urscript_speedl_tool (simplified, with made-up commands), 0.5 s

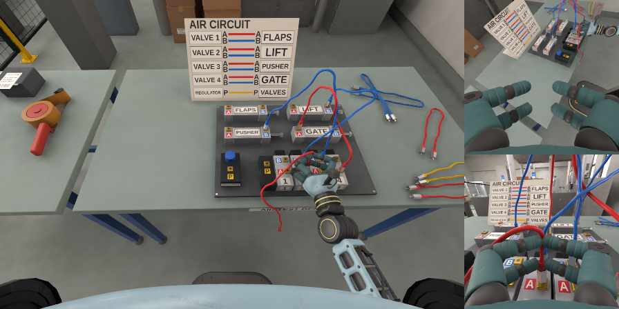R 229 543 350, -10 6 99, 99 2 10, 0, tips 19 -7 108, 19 8 108, -19 11 107, -19 -11 108. L -381 239 261, 60 66 45, 50 13 -86, 26, tips 19 21 109, 19 -21 109, -19 -21 109, -19 21 109. Base. Head 0 57. Camera 1480, 0 84 54, 100 0 0

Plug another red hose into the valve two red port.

right: speedl(in_tool([0.000, 0.000, 0.000, 0.00, 0.00, 0.00]), a=5)
right: rq_move(255)
right: set_thumb([0.000, 0.000, 0.000])
right: set_index([0.000, 0.000, 0.000])
right: set_middle([0.000, 0.000, 0.000])
right: set_ring([0.000, 0.000, 0.000])
left: speedl(in_tool([0.000, 0.000, 0.000, 0.00, 0.00, 0.00]), a=5)
left: rq_move(195)
left: set_thumb([0.000, 0.000, 0.000])
left: set_index([0.000, 0.000, 0.000])
left: set_middle([0.000, 0.000, 0.000])
left: set_ring([0.000, 0.000, 0.000])
set_base([0.000, 0.000, 0.000])
set_head([0.00, 0.00])
